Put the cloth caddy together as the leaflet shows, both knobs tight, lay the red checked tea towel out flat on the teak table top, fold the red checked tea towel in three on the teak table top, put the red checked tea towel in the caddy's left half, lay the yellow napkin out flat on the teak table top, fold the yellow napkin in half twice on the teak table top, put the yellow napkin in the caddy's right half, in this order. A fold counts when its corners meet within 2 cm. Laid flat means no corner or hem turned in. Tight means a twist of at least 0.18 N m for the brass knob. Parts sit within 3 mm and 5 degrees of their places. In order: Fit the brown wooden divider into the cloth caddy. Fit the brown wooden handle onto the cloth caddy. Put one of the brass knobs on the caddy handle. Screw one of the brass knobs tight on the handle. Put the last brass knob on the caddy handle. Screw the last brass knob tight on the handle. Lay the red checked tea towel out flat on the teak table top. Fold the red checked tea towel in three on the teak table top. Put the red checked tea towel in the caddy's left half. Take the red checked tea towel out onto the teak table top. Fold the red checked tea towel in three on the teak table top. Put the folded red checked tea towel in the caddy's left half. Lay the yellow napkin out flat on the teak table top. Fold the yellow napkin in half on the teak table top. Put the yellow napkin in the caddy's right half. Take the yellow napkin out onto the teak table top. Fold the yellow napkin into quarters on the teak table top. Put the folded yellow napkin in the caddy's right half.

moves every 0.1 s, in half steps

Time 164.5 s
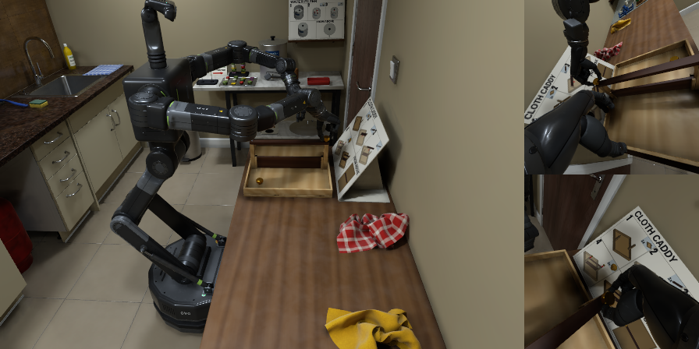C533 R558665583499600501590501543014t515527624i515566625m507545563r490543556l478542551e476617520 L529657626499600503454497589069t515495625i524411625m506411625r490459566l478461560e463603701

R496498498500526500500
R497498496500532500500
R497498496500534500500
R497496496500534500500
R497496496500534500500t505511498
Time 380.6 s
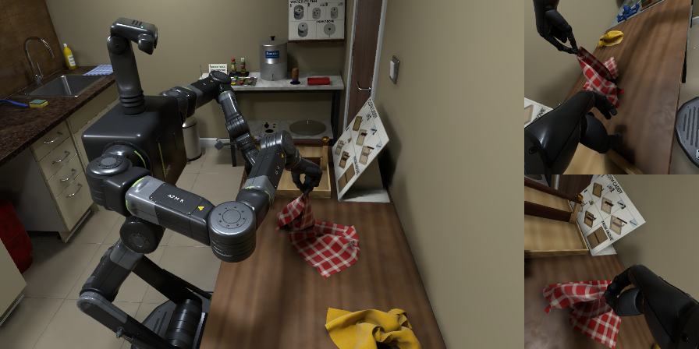C533 R524656476499600501584500555000t518549621i522553624m507553624r490543556l478542551e477618387 L486679520499600502432498573034t515478624i524428625m506429625r490460566l479461560e447614612

R523528478500490500500
R522528480500490500500
R522528480501490498500
R521530477501490498500
R520530479500490500500
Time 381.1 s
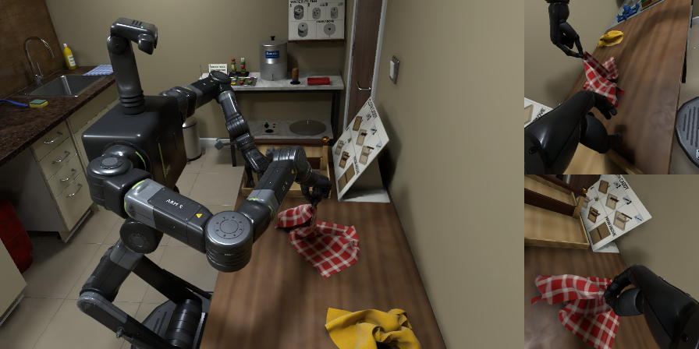C533 R530664471499600500578500562000t518549621i522553624m507553624r490543556l478542551e475622385 L486679520499600502432498573034t515478624i524428625m506429625r490460566l479461560e447614612

R518530478500490500500
R518528478500488500500
R518530478500488500500e494508495
R517530480501488498500
R515530481501490498500
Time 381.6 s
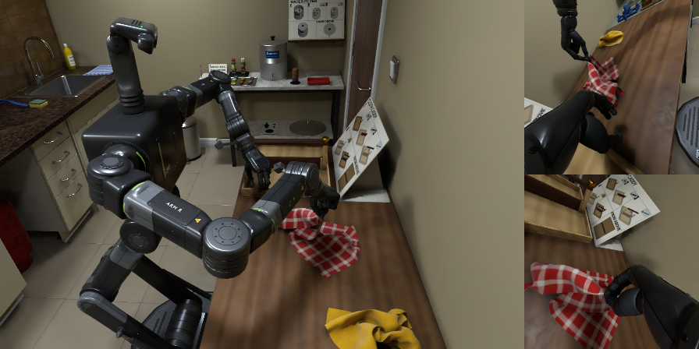C533 R535672466499600500572501570000t518549621i522553624m507553624r490543556l478542551e473624384 L486679520499600502432498573034t515478624i524428625m506429625r490460566l479461560e447614612

R514528482500490500500
R510520485500492500500
R506514489
R502506492
R500500496
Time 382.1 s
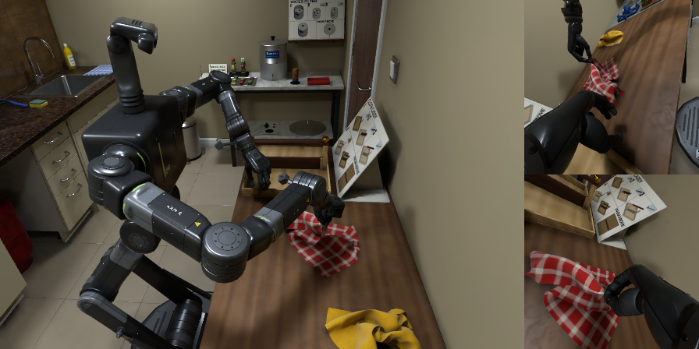C533 R538677463499600500568501573000t518549621i522553624m507553624r490543556l478542551e473627384 L486679520499600502432498573034t515478624i524428625m506429625r490460566l479461560e447614612

R499498497
R498498499500498500500
R498498499
hold
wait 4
R505498496
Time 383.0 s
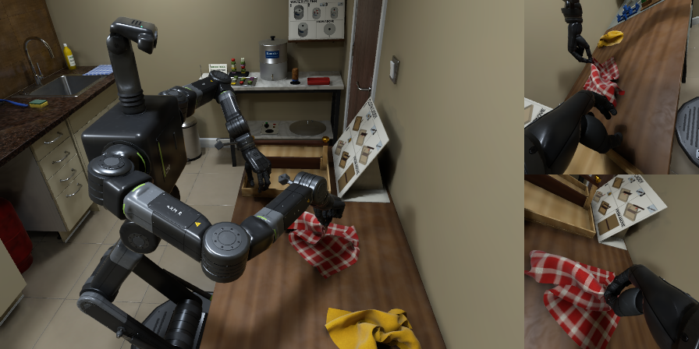C533 R538677463499600500567501574000t518549621i522553624m507553624r490543556l478542551e473627384 L486679520499600502432498573034t515478624i524428625m506429625r490460566l479461560e447614612

R510500494
R518500491
R522502489
R523504487
R524508485
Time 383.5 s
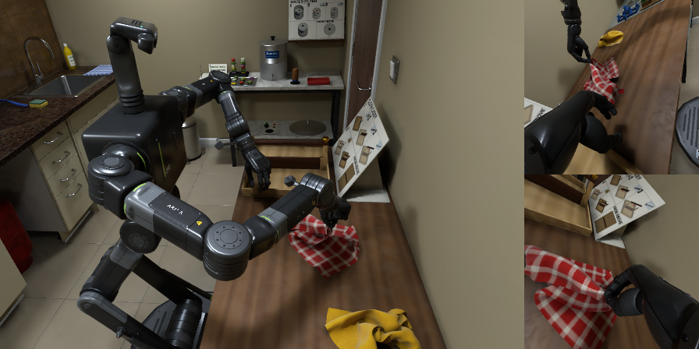C533 R543678461499600500567501574000t518549621i522553624m507553624r490543556l478542551e473627385 L486679520499600502432498573034t515478624i524428625m506429625r490460566l479461560e447614612

R524510485
R521512486
R518514487
R516518486
R515520488500498500500
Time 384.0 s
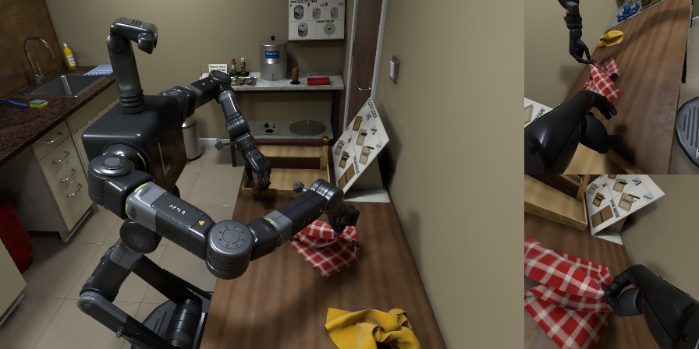C533 R548682458499600500567501574000t518549621i522553624m507553624r490543556l478542551e474629388 L486679520499600502432498573034t515478624i524428625m506429625r490460566l479461560e447614612

R512520490
R509516491
R505512494
hold
L498498499
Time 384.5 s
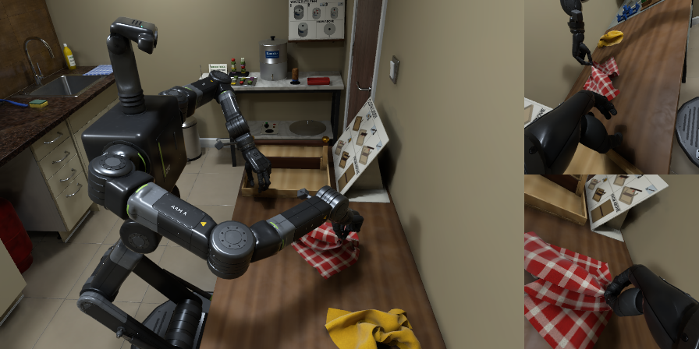C533 R551686457499600500567501575000t518549621i522553624m507553624r490543556l478542551e474631389 L486679520499600502432498573034t515478624i524428625m506429625r490460566l479461560e447614612

hold
hold
Li500501500
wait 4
L497498496
hold
hold
hold
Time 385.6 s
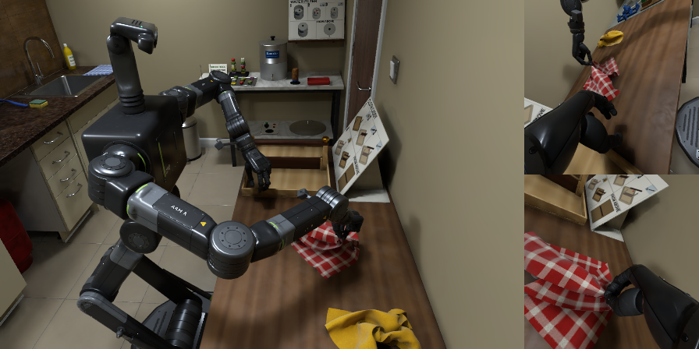C533 R551686457499600500567501575000t518549621i522553624m507553624r490543556l478542551e474631389 L486679520499600502432498573034t515478624i524429625m506429625r490460566l479461560e447614612

L507498490
L520498483502498501500
L533500476502496501500t500496500i500502500m500502500l500500499e545504478
R499498497502498501500 L540502471503492499500t500499500i500501500m500501500
L542506468501482498500t500497500i500502500m500501500
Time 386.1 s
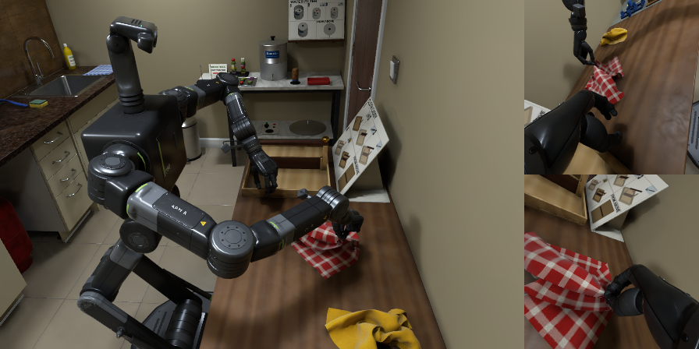C533 R551686457498600500566501575000t518549621i522553624m507553624r490543556l478542551e474631389 L493680515498600503429497570031t515476624i524430625m506430625r490460566l479461559e455615608

L539508464499472497500t500501500i500500501
L535508459497466496500i500499500
L534506457497466496500t500501500i500500499m500499500
L531508458498466495500i500500499m500501500e559528447
Re502494496 L528510458500464496500t500499500i500501500
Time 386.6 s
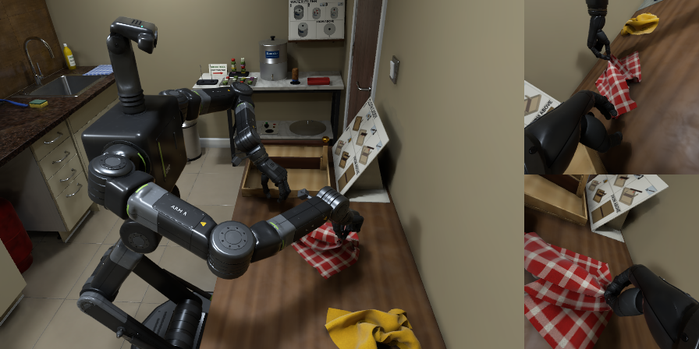C533 R551686457498600501566501575000t518549621i522553624m507553624r490543556l478542551e474631389 L503682506500600501412500547031t515476624i524431625m506430625r490460566l479461559e469622598

L524512463500464496500t500496499i500501500
L522512462497464496500t500499500m500501500
L520516465497466496500t500498500
L520516465500466496500t500495499i500502499m500503499r500499498l500500498
L517516468502468496500t499500500i500499500m500500501r500500501l500500501
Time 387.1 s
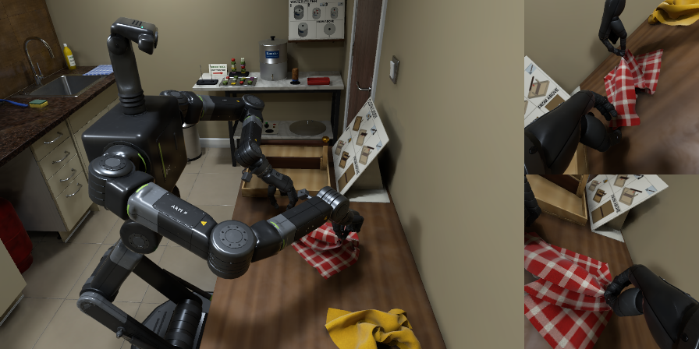C533 R551686457498600501566501575000t518549621i522553624m507553624r490543556l478542551e475630389 L509686497503600501402503519024t515472624i524433624m506432624r490459565l478461558e480631583

L515514472500472496500t500497499i500501500m500502500r500500499l501500500
L511510479499476497500t500502501i500498501m500499501r500500501l500500501
L507506486499482497500t500497500i500501500m500502499r500500499l500500499
L502504492t500503501i500500501m500499500r500500501l500500501
hold
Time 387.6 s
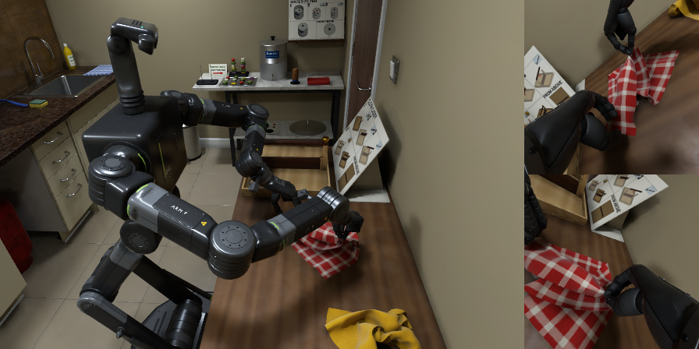C533 R551686456498600501566501575000t518549621i522553624m507553624r490543556l478542551e475630389 L511689493504600501400504503025t515472624i524432625m506433625r490460565l479461559e484637574

hold
hold
R496498500 L501500498500498500500
L505504496
R495498502 L506508492500496500500
R495498502 L509512491500494500500e506502485
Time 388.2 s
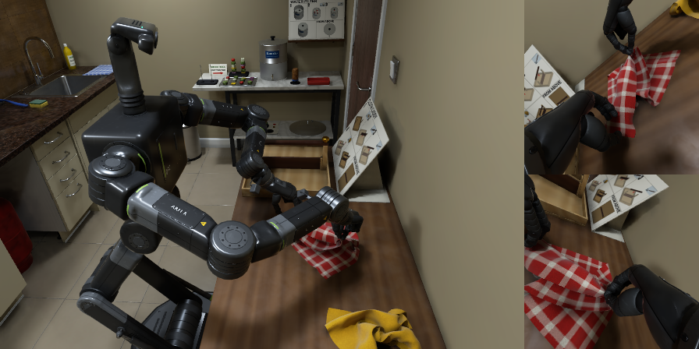C533 R550686457498600501566501575000t518549621i522553624m507553624r490543556l478542551e475630389 L512690493504600501400504502027t515474624i524432626m506432625r490460566l479461560e484638572

R494498503 L508516493500492500500
R492498503 L508518493500492500500
R492500503498500499500 L505522494500494500500
R492498503 L505522496501496498500
R494498503 L502520496501496498500
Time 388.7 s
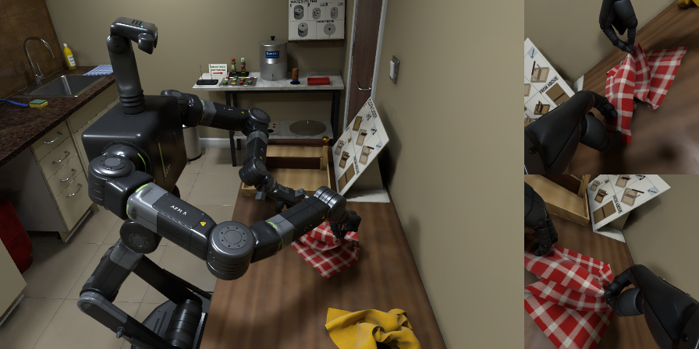C533 R549686457499600500566501575000t518549621i522553624m507553624r490543556l478542551e474630388 L514695491504600501400504496027t515474624i524432626m506432625r490460566l479461560e485640569

R494498503 L499518497
R495498502 L499514497500498500500
R495498502 L498510499
L498504499
hold
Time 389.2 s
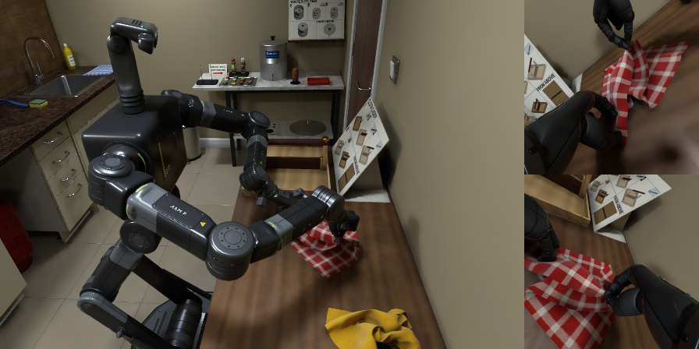C533 R548686458499600500566501575000t518549621i522553625m507553624r490543556l478542551e474630388 L514699491504600502400504495028t515474624i524432626m506432625r490460566l479461560e484642567

hold
hold
hold
hold
R498496504 L499498502
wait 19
L500502500
L501506498497498501500
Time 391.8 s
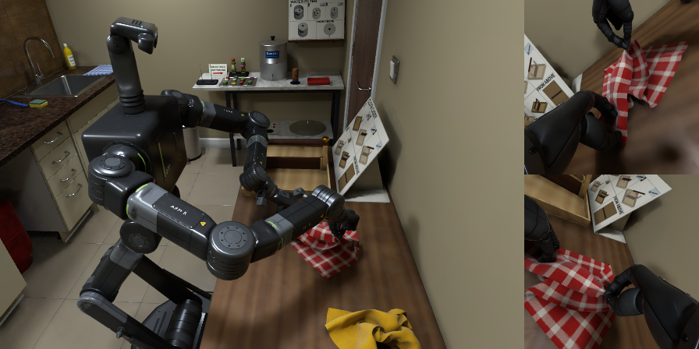C533 R548686458499600500566501575000t518549621i522553625m507553624r490543556l478542551e474630388 L515699491504600502400504495028t515474624i524432626m506432625r490460566l479461560e484642568

hold
hold
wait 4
L499500502
L499504502
L500506500
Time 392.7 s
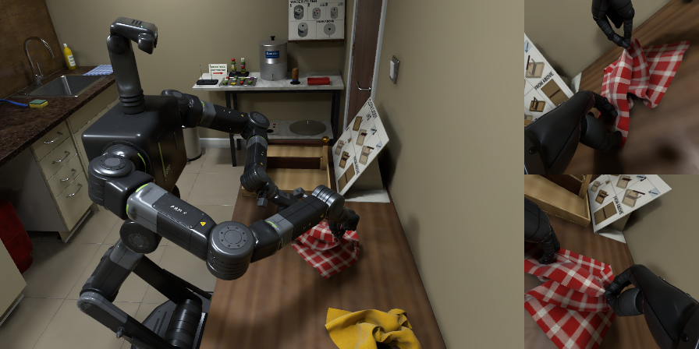C533 R548686458499600500566501575000t518549621i522553625m507553624r490543556l478542551e474630388 L515700491504600500400504494028t515474624i524432626m506432625r490460566l479461560e484643568

L498508499
R498498499
hold
L499506502
Li500500499
Lt501499500i500502499
Lt501494499i500504499m500502499r500500499l500500499
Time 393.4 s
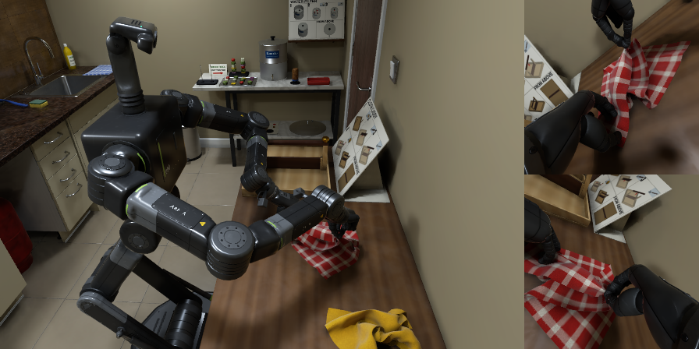C533 R548686458499600500566501575000t518549621i522553625m507553624r490543556l478542551e474630388 L515700490504600500400504494027t514474624i524433625m506432625r490460566l479461560e484643568

Lt502489498i499506499m500505499r500500497l501500497
L497504501t502486497i499507499m500506498
Lt502484495i499508498m500508498r500500497l501500497
L497502501r500500497l501500497
L497504501t500496499i500504499
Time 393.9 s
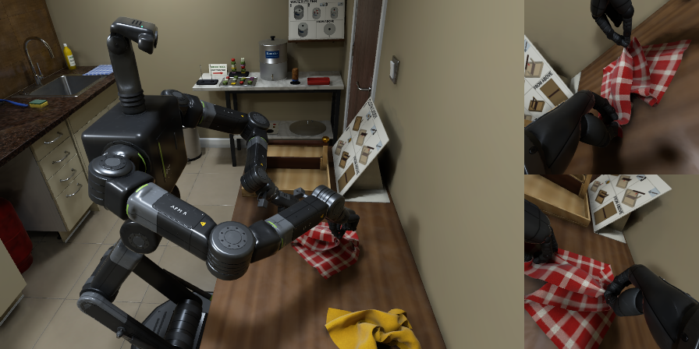C533 R548686458499600500566501575000t518549621i522553625m507553624r490543556l478542551e474630388 L515701491504600500400504494001t517457620i523441623m506441623r490460562l480461555e484643567

Lt499502502i500502501m500500501r500500497l500500498
L497504501t499505503i500500501m500498502r500500497l500500498
L497506501t499506503
Li501500501m500499501r500499499l500499499
Lt500505502r500498500
Li501499501l500499501
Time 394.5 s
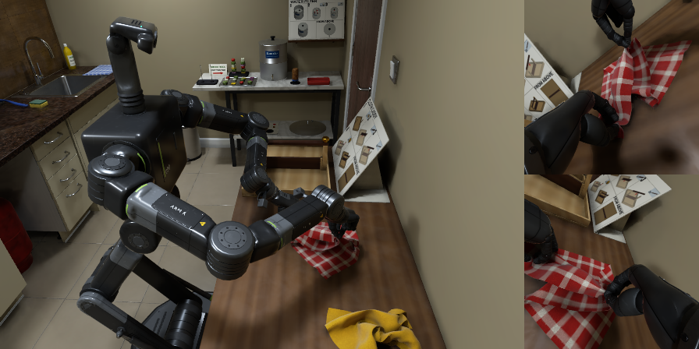C533 R548686458499600500566501575000t518549621i522553625m507553624r490543556l478542551e474630388 L515701491505600500400505494005t516461623i523443625m506440624r490459559l479460553e483643568

L496506500t499506502i500497501m500499501r500500502l500500502
Lt499507502i500495501m500498501r500503504l500501505
Lr500501506
L497506501t499508502i501495501m500498501l500501504
Lt500509502i501495501m500498501r500499503
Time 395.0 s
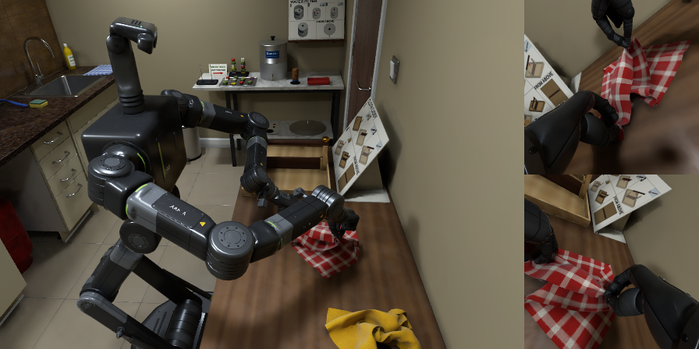C533 R548686458499600500566501575000t518549621i522553625m507553624r490543556l478542551e474630388 L515700491504600500400504494009t515463623i523440625m506438625r490460565l479461559e483643568

L497504501i501497501m500500501
Lt500508502
Lt500502501i500501500
Lt500495499i499503499m500502499r500500499l500499499
Lt501491497i499505498m500505498r500500497l501499497
hold
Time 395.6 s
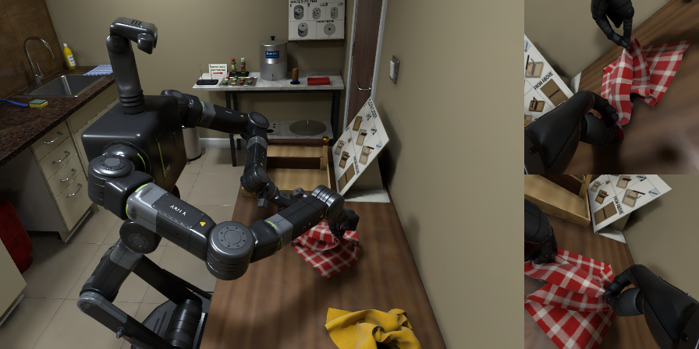C533 R548686458499600500566501575000t518549621i522553625m507553624r490543556l478542551e474630388 L515701491504600500400504494004t516460622i523441624m506441624r490460564l479461557e483643567

L497506501t501490497i499506499m500505498r500500497
Lt501489496i499506498m500505497r500500497l500500498
Ll500500498
Lt501492497m500504499r500500497l500500498
L497506501t501490496i499507498m500504499r499500497l500499498
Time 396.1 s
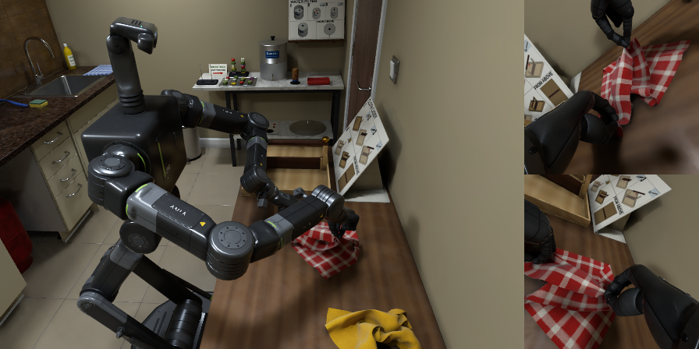C533 R548686458499600500566501575000t518549621i522553625m507553624r490543556l478542551e474630388 L515701490504600500400504494000t516455621i523443624m506446622r491460560l479460554e483643567

Lt501489496i499508498l500499498
Lt502483492i498511496m499506497r500499498l500499498
Lt502485493i498510496m499507497r500499498l500499498
Lt502486493i498510496
L496506503r500499499l500499499
Lt502487493i499511496m500506497
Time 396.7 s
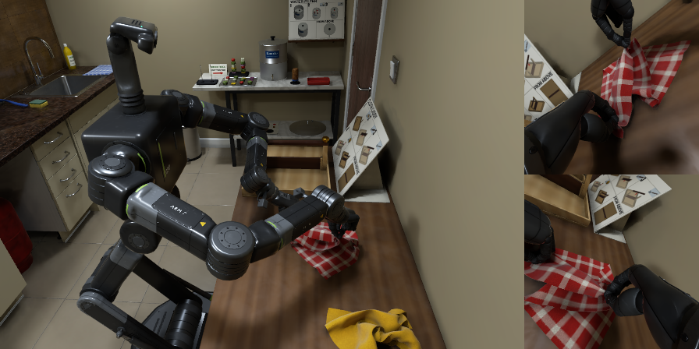C533 R548686458499600500566501575000t518549621i522553625m507553624r490543556l478542551e474630388 L515701490505600500400505494000t516449619i522446624m505449622r490459556l478458551e483643567

Lr500498499
hold
Lt502486493m500507497
hold
Lm499507497
Lt502485492i497511496
